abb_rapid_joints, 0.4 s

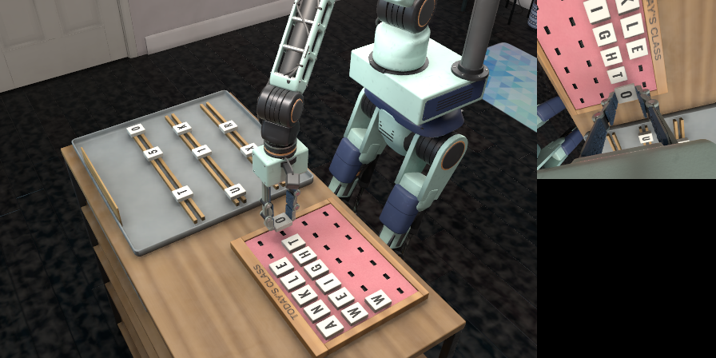R joints -17 42 8 98 -9 41 -60, 509 201 85, 0 0 -100, 100 0 0, 41. Torso joints 407. Base. Camera 976 943 957, -38 -65 -66, -85 52 -1
MoveAbsJ [-16.7,41.9,8.3,97.7,-8.7,41.0,-60.4], vmax, fine, tool0;
g_MoveTo 40.7;
Set_torso [407.1];
Set_base [0.0,0.0,0.0];

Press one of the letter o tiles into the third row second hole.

MoveAbsJ [-27.7,44.0,8.6,93.7,-8.7,42.9,-49.5], vmax, fine, tool0;
g_MoveTo 29.9;
Set_base [-0.2,0.0,0.0];
